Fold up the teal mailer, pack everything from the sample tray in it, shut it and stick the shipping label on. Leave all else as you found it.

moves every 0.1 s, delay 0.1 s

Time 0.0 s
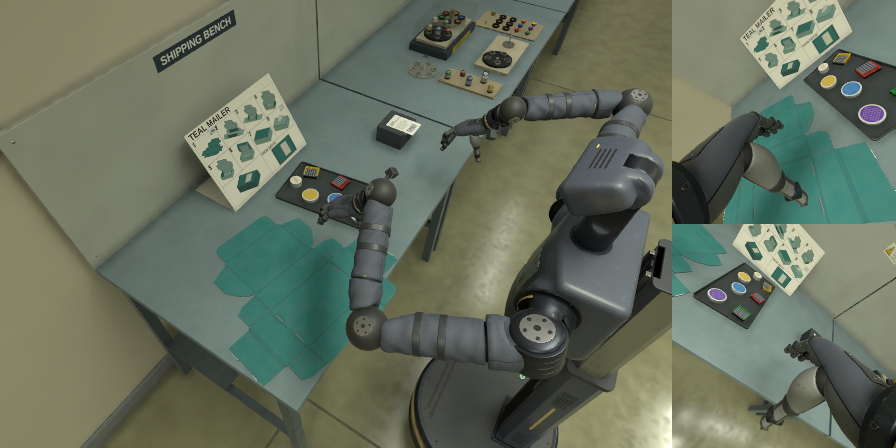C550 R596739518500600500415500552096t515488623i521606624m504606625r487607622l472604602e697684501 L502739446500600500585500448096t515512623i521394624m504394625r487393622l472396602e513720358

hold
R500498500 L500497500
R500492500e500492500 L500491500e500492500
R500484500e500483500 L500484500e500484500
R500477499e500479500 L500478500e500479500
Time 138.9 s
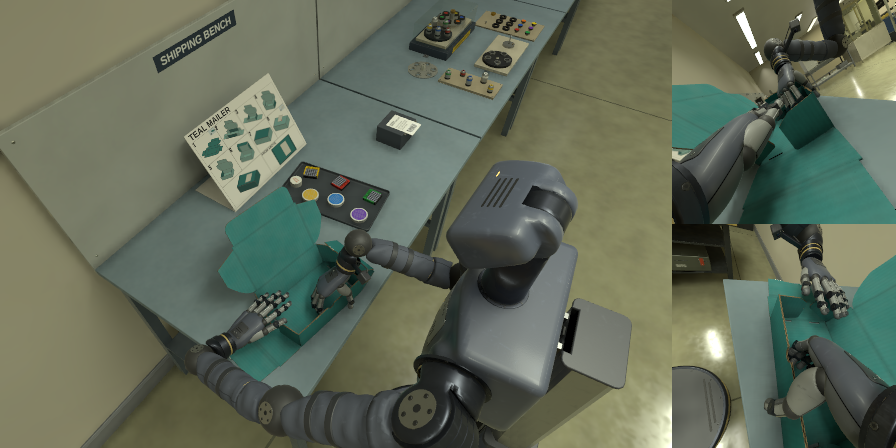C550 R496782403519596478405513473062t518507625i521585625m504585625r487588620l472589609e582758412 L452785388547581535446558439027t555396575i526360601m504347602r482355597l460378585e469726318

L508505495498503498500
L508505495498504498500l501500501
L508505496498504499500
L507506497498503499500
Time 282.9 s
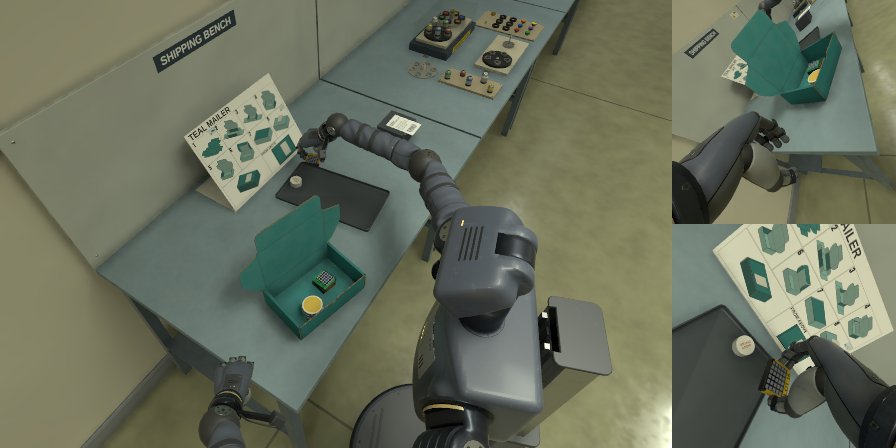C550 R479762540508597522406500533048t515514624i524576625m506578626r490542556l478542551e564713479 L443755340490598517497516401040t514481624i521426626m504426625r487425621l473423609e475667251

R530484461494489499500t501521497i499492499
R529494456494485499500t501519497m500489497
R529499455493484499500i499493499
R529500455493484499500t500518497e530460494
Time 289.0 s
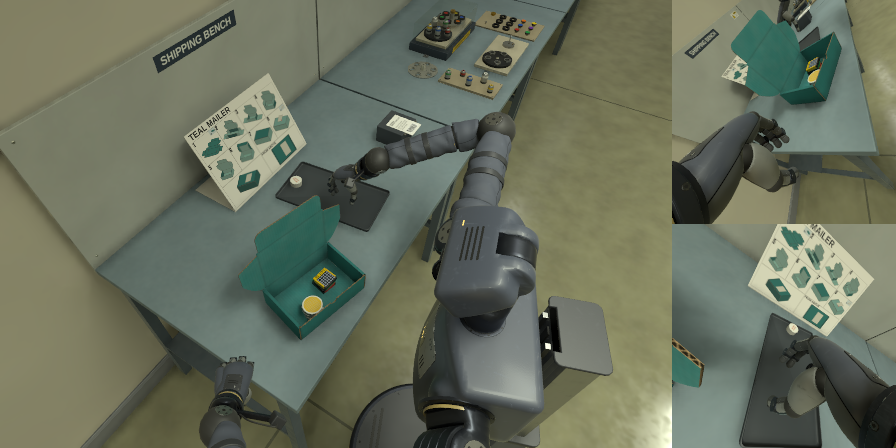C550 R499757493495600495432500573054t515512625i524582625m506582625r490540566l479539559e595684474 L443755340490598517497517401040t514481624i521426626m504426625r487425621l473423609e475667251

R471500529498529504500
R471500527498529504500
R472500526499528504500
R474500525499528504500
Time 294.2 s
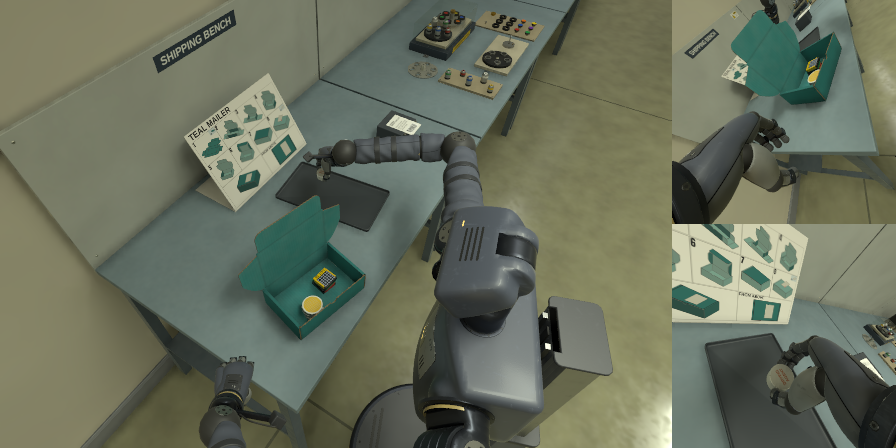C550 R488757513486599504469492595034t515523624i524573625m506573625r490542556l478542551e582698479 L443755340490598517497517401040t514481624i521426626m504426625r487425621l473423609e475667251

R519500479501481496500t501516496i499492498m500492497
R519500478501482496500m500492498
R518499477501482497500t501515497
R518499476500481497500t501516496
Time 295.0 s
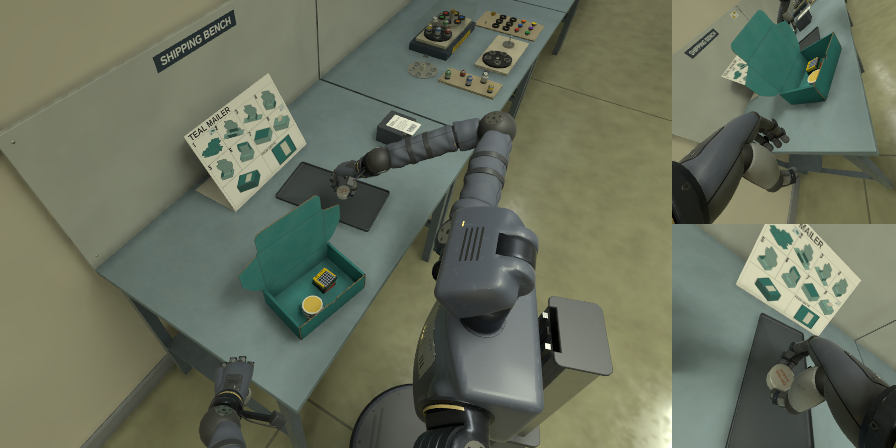C550 R504757492496600502422496562035t515523624i524573625m506573625r490542556l478542551e599677471 L443755340490598517497517401040t514481624i521426626m504426625r487425621l473423609e475667251

R517500473499481496500
R517500473499482497500
R517500471499482498500
R516499470499481499500
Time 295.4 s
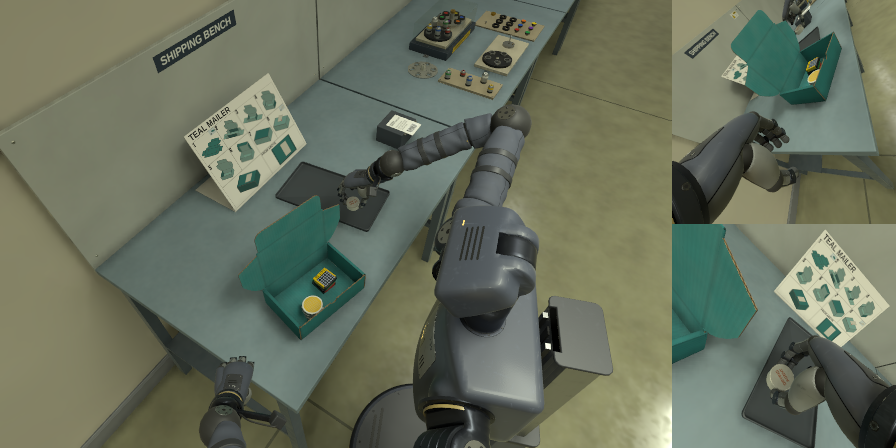C550 R512757480500600501407500538035t515523624i524573625m506573625r490542556l478542551e603669466 L443755340490598517497516401040t514481624i521426626m504426625r487425621l473423609e475667251

R515500469499481500500
R513501468500481500500
R509501467500481500500
R504500467499481500500e494489496
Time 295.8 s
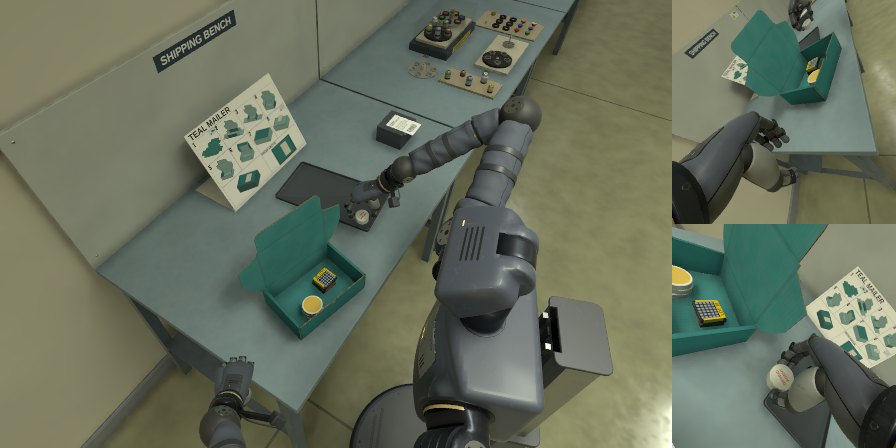C550 R517757465500600501400500509035t515523624i524573625m506573625r490542556l478542551e603659461 L443755340490598517497516401040t514481624i521426626m504426625r487425621l473423609e475667251

R500500467499481499500
R496501466500481500500
R492500468500481500500
R490500469500481500500
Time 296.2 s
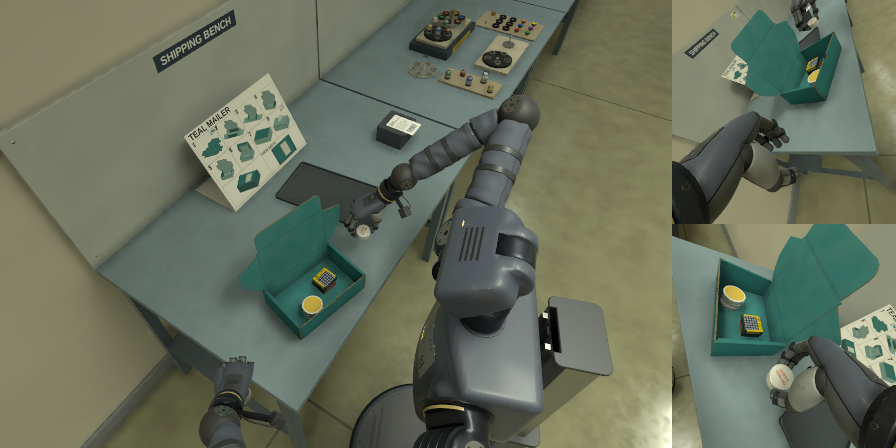C550 R515757451500600500402500480035t515523624i524573625m506573625r490542556l478542551e603663463 L443755340490598517497517401040t514481624i521426626m504426625r487425621l473423609e475667251

R487500470500481500500t502517496m500492497
R486501471499481500500
R486500473499481500500
R486500474500481500500
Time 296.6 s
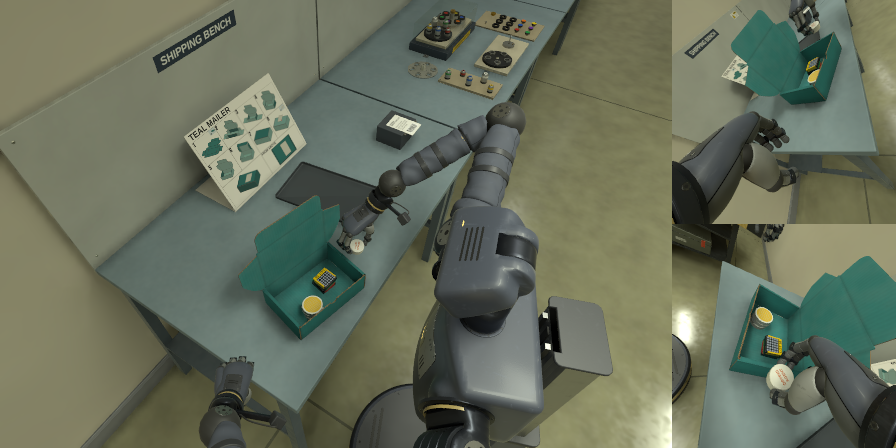C550 R509757438500600500412500453035t516523624i524573625m507572625r490542556l478542551e598673470 L443755340490598517497517401040t514481624i521426626m504426625r487425621l473423609e475667251

R485500474500482500500t502519495m499491497
R484501473500483500500i498491498
R481507467499489500500
R478516462499496500500
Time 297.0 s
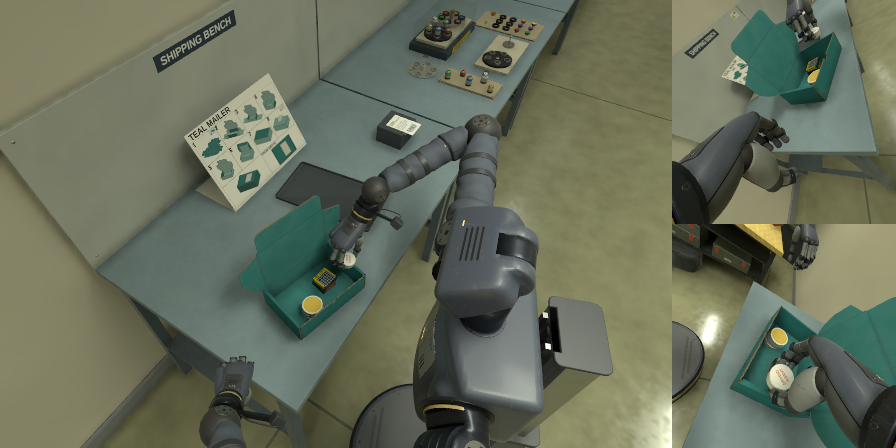C550 R502759426500600500426500433034t516523624i523573625m505572624r490542556l478542551e587690477 L443755340490598517497517401040t514481624i521426626m504426625r487425621l473423609e475667251

R481529469500499500500t501520494
R488539480i499490498m501491497
R495539490
R500534497t501521494m500490497
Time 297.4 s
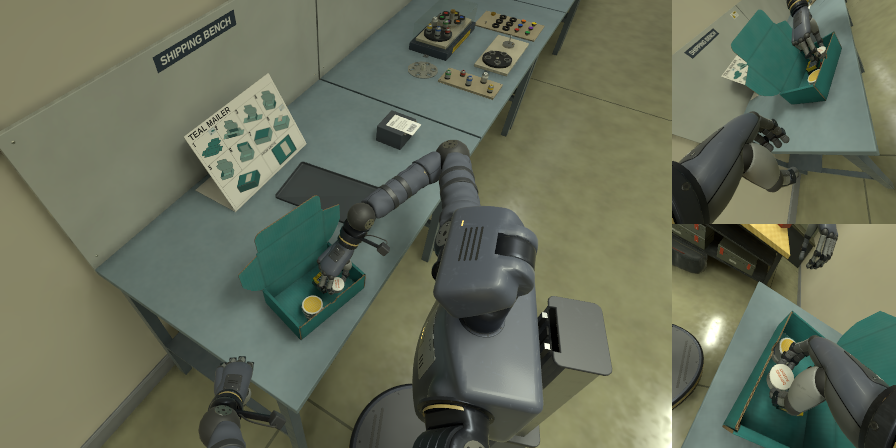C550 R496774416501600500426500433034t516523624i523573625m506572624r490542556l478542551e576711479 L443755340490598517497516401040t514481624i521426626m504426625r487425621l473423609e475667251

R501525500i499489498
R501517500t500517496i499491499m500492498
R500508500t500507499i500497500m500497499
Rt500499500i500501500m500501500
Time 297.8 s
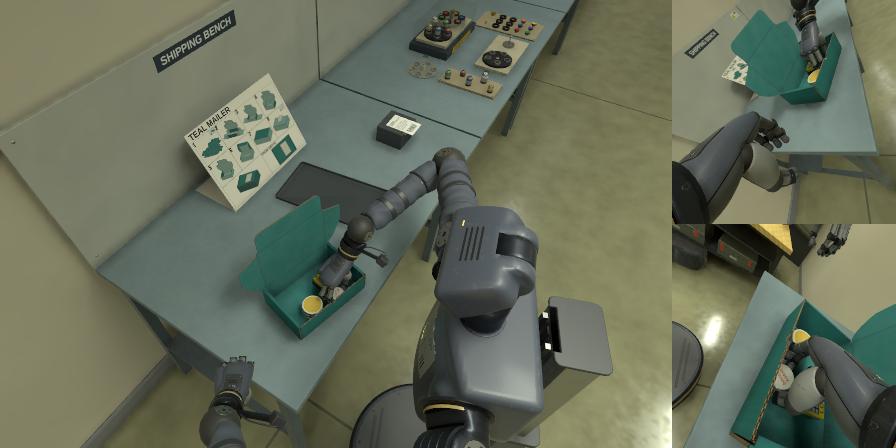C550 R496782416500600500426500433035t516523624i524573625m506573625r490542556l478542551e575714478 L443755340490598517497517401040t514481624i521426626m504426625r487425621l473423609e475667251

R500500500t500498500i500502500m500502500
Rt500497500i500503500m500503500
Rt500496500i500504500m500504500
Rt500494500i500504500m500505500r500498503l500499503
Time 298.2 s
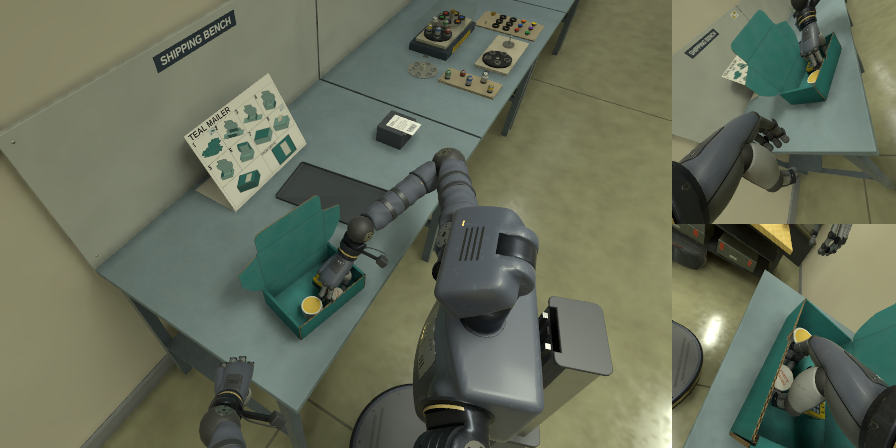C550 R496782416500600500426500433042t516519624i524577625m506576625r490542556l478542551e575714478 L443755340490598517497517401040t514481624i521426626m504426625r487425621l473423609e475667251

Ri500502500m500503500r500498506
Rt499497500r500500505l501498506
Rr500500503
Rr500500502l500500503
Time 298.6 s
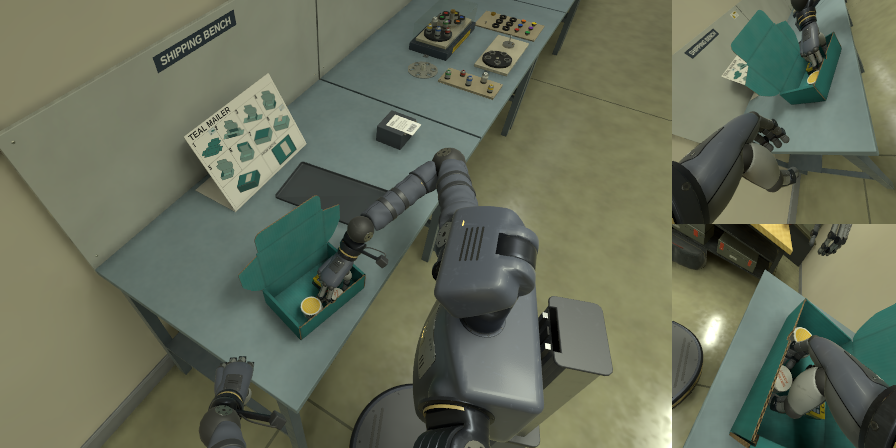C550 R496782416500600500426500433049t515515624i524579625m506579625r490541562l479539557e575714478 L443755340490598517497517401040t514481624i521426626m504426625r487425621l473423609e475667251

Rr500500502l500500502
Ri500501500r500500502
Rr500500502
Rr500500502l500500501
R500499500
R500489500
R500477500
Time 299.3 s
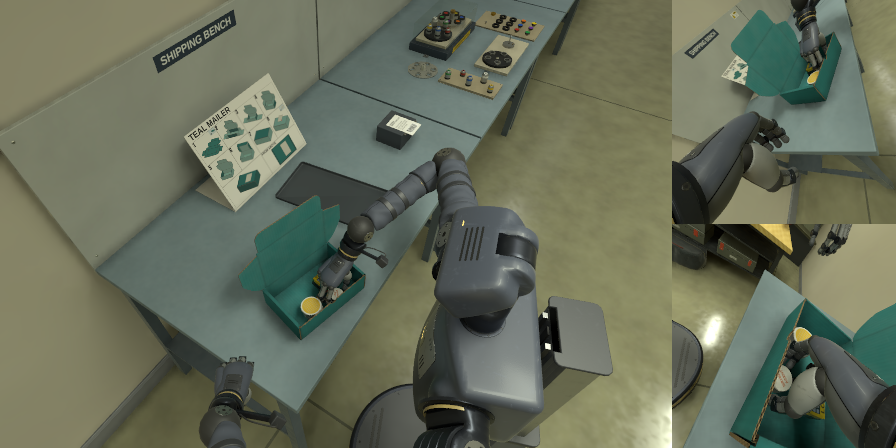C550 R496781416500600500426500433050t515515624i524579625m506579625r490541566l478539559e575713478 L443755340490598517497517401040t514481624i521426626m504426625r487425621l473423609e475667251

R500465500r500499500
R500458500
R498454500
R496455501
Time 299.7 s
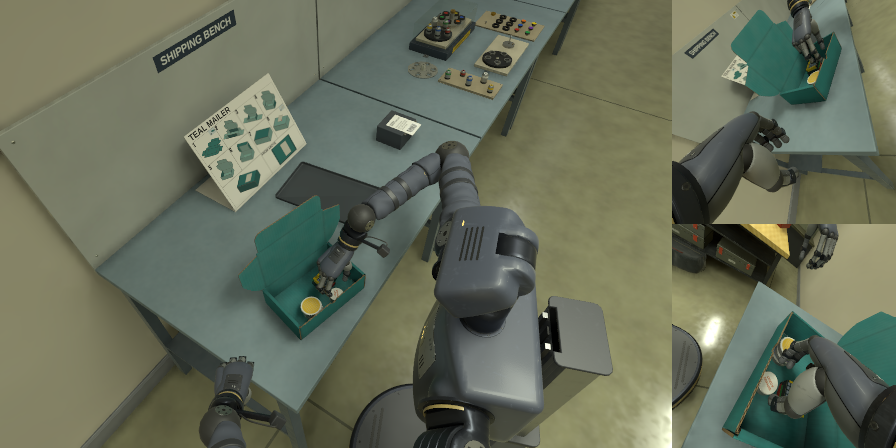C550 R496765416500600500426500433050t515515624i524580625m506579625r490540566l478539560e577706479 L443755340490598517497517401040t514481624i521426626m504426625r487425621l473423609e475667251

R496463502
R497474501
R498486501
hold
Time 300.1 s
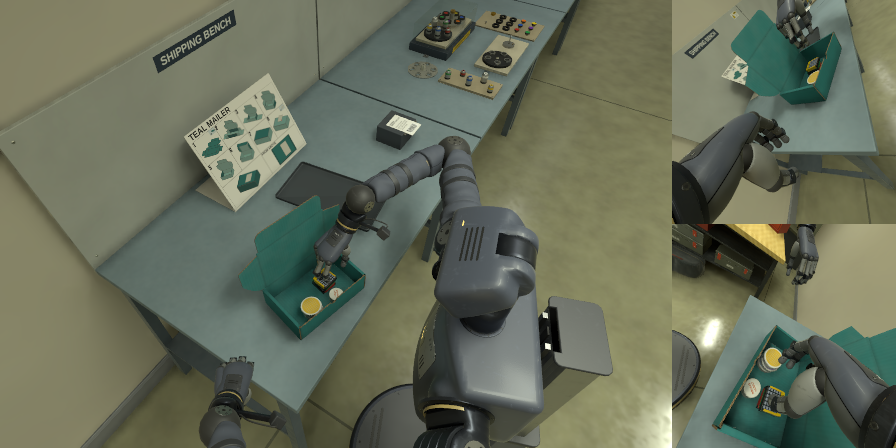C550 R494751417500600500426500433050t515515624i524580625m506579625r490540566l478539560e576705479 L443755340490598517497517401040t514481624i521426626m504426625r487425621l473423609e475667251

hold
hold
hold
L501500502501500500500
L502500506502501500500
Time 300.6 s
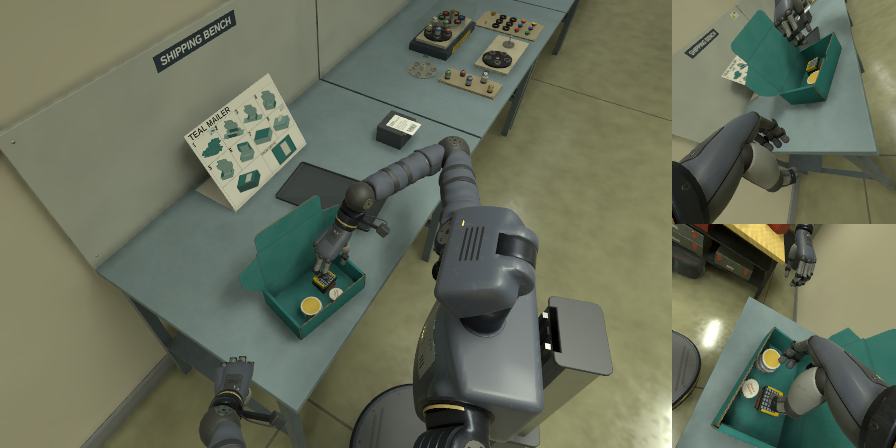C550 R494751417500600500426500433050t515515624i524580625m506579625r490540566l478539560e576705479 L443755340490598517497517402040t514481624i521426626m504426625r487425621l473423609e475667251

L504500511503502501500
L505498517505502502500
L507498521507502502500
L508497524508502502500
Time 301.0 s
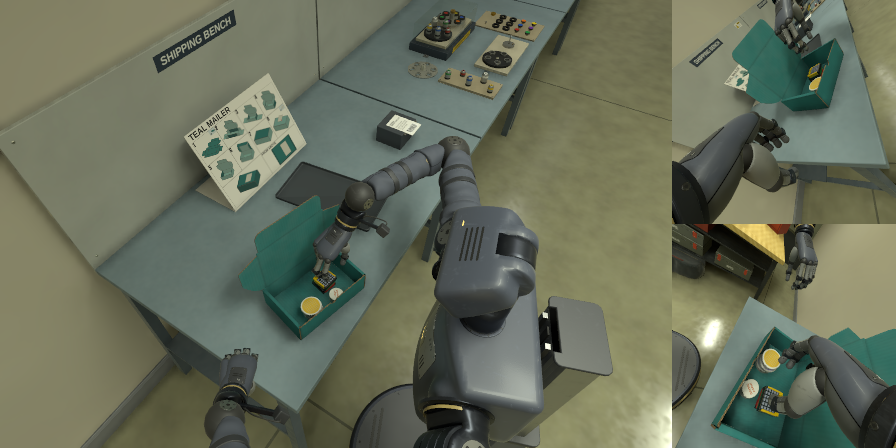C550 R494751417500600500426500433050t515515624i524580625m506579625r490540566l478539560e576705479 L446755347489596525493524403040t514481624i521426626m504426625r487425621l473423609e473671251

L509496526510502502500e493518501
L510494528511502502500
L510492530512501503500
L509489530513500503500
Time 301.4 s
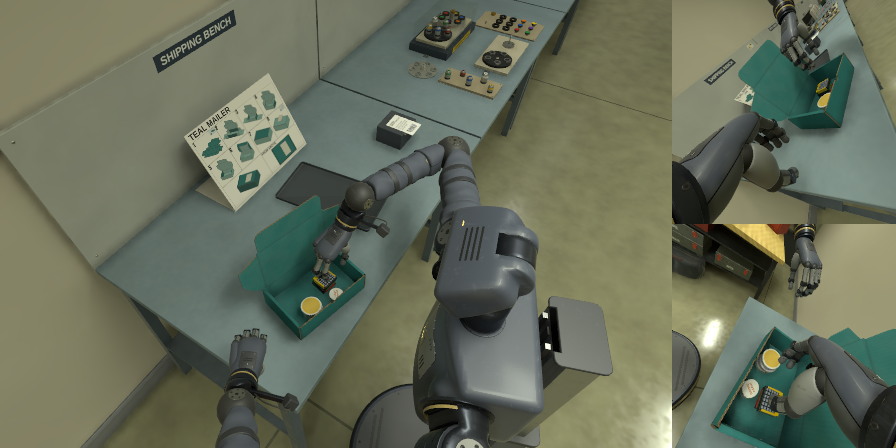C550 R494751417500600500426500433050t515515624i524580625m506579625r490540566l478539560e576705479 L450752360486591540490539408040t514481624i521426626m504426625r487425621l473423609e470681252

L508487528513499503500
L506485526513498503500
L504484523513496503500
L501483519513494503500
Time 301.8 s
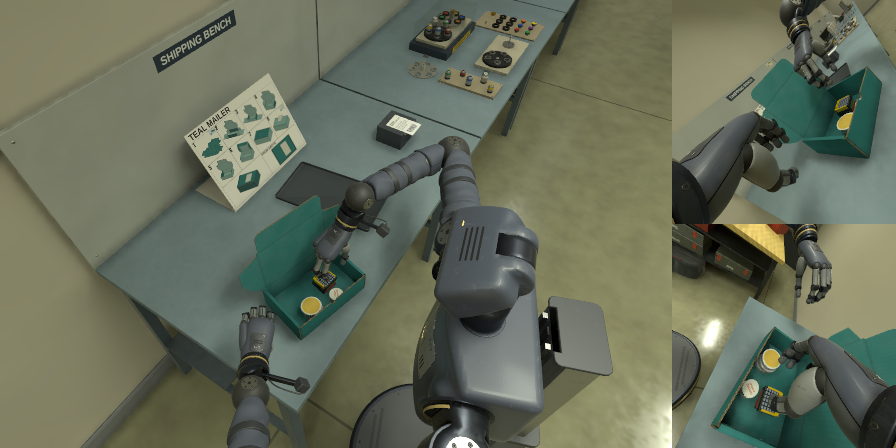C550 R494751417500600500426500433050t515515624i524580625m506579625r490540566l478539560e576705479 L452745373481581556491555417040t514481624i521426626m504426625r487425621l473423609e468694251

L497482514512492503500e503541496
L494483508511491502500e506543495
R500499499 L490486502509490502500e509542494
L487487496507489501500e512541493
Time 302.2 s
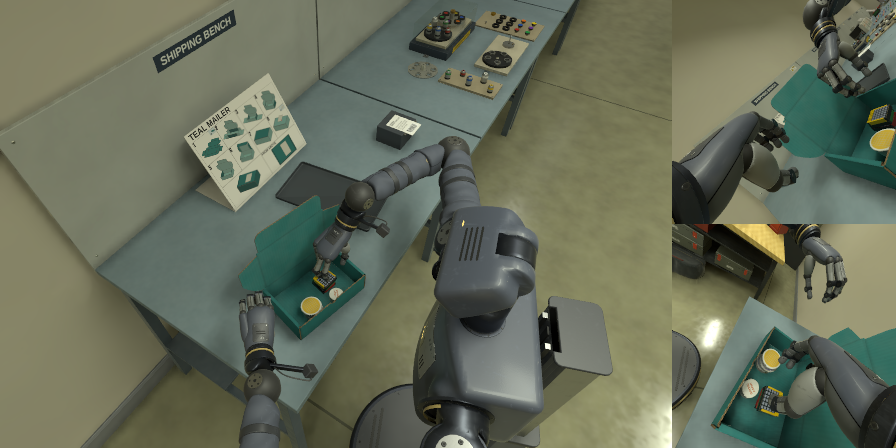C550 R494750417500600500426500433050t515515624i524580625m506579625r490540566l478539560e576705479 L449737377470571564499567426040t514481624i521426626m504426625r487425621l473423609e470711249

L485491489505488501500e515540492
L483495484503487501500e517539492
L482499479501487500500e520538492
L482502473499487499500e522534491
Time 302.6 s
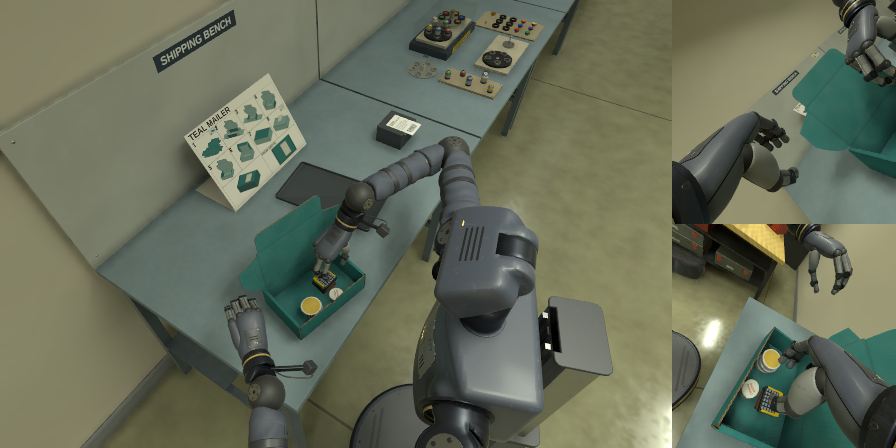C550 R494750417500600500426500433050t515515624i524580625m506579625r490540566l478539560e576705479 L441735370458568561513570430040t514481624i521426626m504426625r487425621l473423609e477728245

L483506468497488499500e524530490
L484510465496489498500e526528490
L487513463494489498500e526526490
L490515461493490498500e527523490
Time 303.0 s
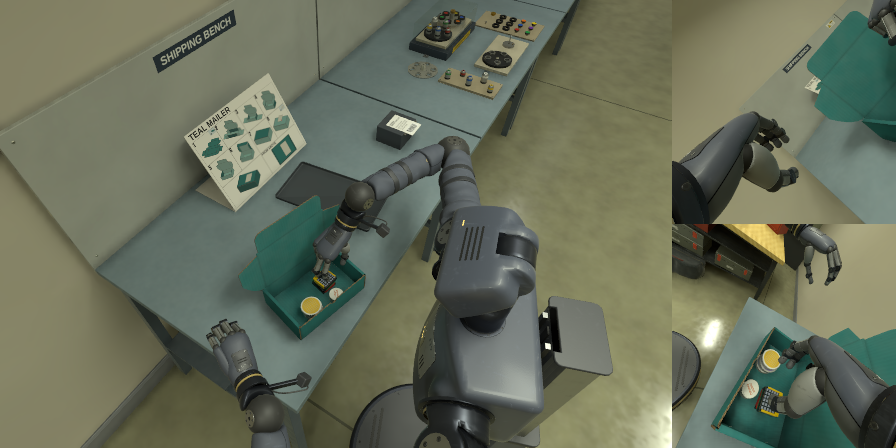C550 R494750417500600500426500433050t515515624i524580625m506579625r490540566l478539560e576705479 L434739354451573548527565429040t514481624i521426626m504426625r487425621l473423609e489740241

L492516460492492497500e527519490
L495516461491493497500e527516490
L498517461491494497500e526513491
L501517462491495497500e525511490
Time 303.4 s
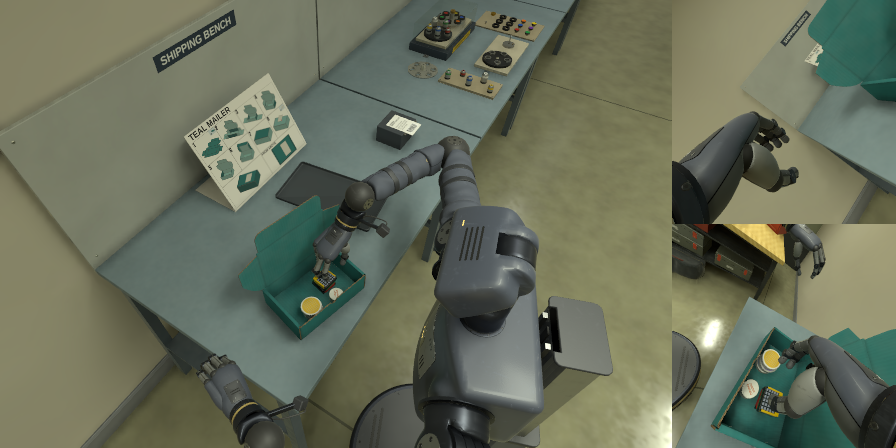C550 R494750417500600500426500433050t515515624i524580625m506579625r490540566l478539560e576705479 L432747336450580533538554425040t514481624i521426626m504426625r487425621l473423609e501747236

L503516465491496497500e523509491
L504514468491497498500e521507493
L505512470492498498500e519505493
L505511473493499497500e517503494
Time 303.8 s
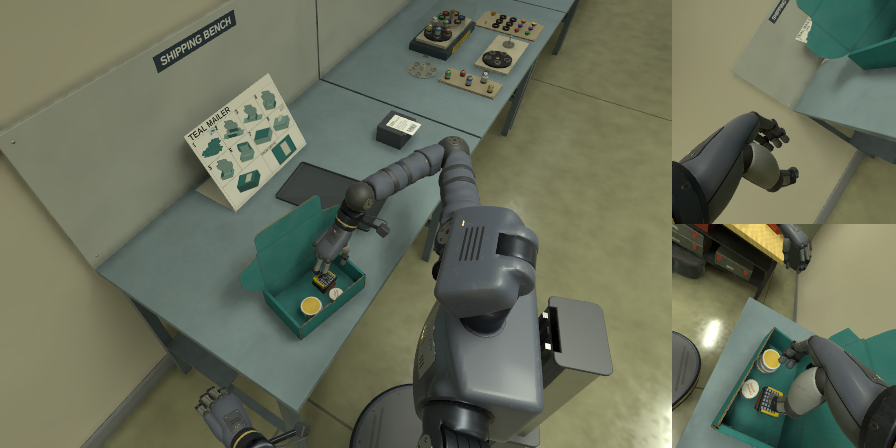C550 R494750417500600500426500433050t515515624i524580625m506579625r490540566l478539560e576705479 L433753321451585520543543421040t514481624i521426626m504426625r487425621l473423609e510750232

L505510477494499498500e514502495
L505508481494499498500e512501496
L505506485495499498500e509501497
L504504490497500499500e507501498
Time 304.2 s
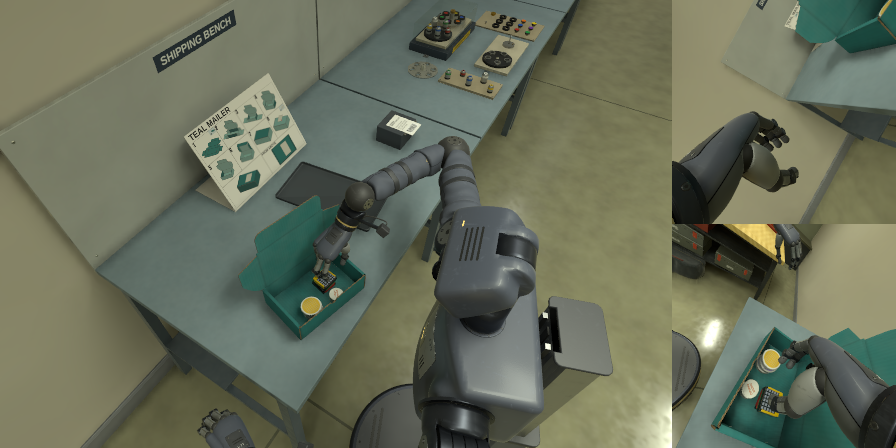C550 R494750417500600500426500433050t515515624i524580625m506579625r490540566l478539560e576705479 L435757312454588512545535418040t514481624i521426626m504426625r487425621l473423609e516751230

L502503493498500499500e504501498
hold
hold
hold
hold
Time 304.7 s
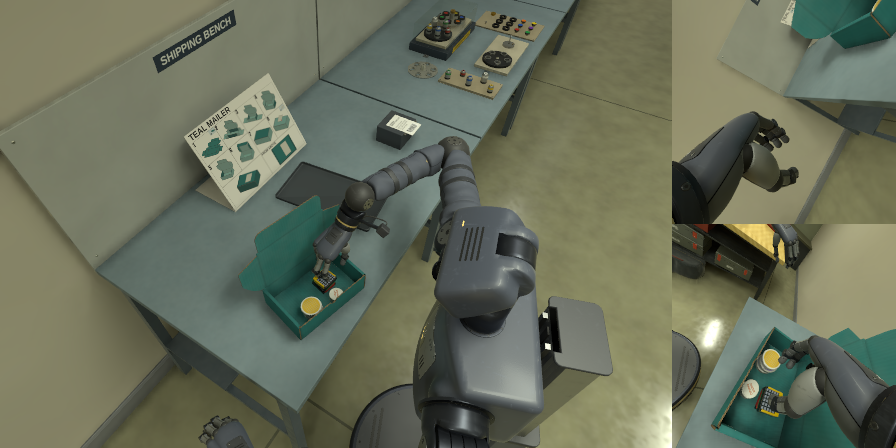C550 R494750417500600500426500433050t515515624i524580625m506579625r490540566l478539560e576705479 L436758310455588511545533417040t514481624i521426626m504426625r487425621l473423609e517751229

L501499500
R500495500e500493500 L501494500e501495500
R500487500e500485500 L500487500e501486500
R500479500e500479500 L500480500e500480500
R501477500e500478500 L500477500e499478500
